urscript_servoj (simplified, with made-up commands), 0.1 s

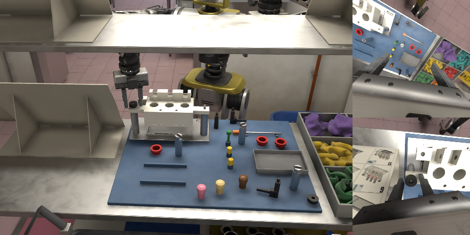R joints 102 29 -97 86 -80 89 -161, 489 -120 1028, 0 0 -100, -61 79 0, 40. L joints 137 60 -98 106 -57 114 -95, 340 281 1224, 0 0 -100, -55 83 0, 110. Torso joints 431. Base. Camera 1380 448 1637, -77 -35 -54, -40 91 -2
right: servoj([1.7728, 0.5088, -1.6948, 1.5090, -1.3920, 1.5555, -2.8130])
right: rq_move(163)
left: servoj([2.3918, 1.0497, -1.7125, 1.8469, -1.0005, 1.9964, -1.6661])
left: rq_move(0)
set_torso([0.431])
set_base([0.000, 0.000, 0.0000])

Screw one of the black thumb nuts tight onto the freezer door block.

right: servoj([1.7723, 0.5077, -1.6952, 1.5107, -1.3945, 1.5549, -2.8138])
set_base([0.000, 0.000, -0.0003])
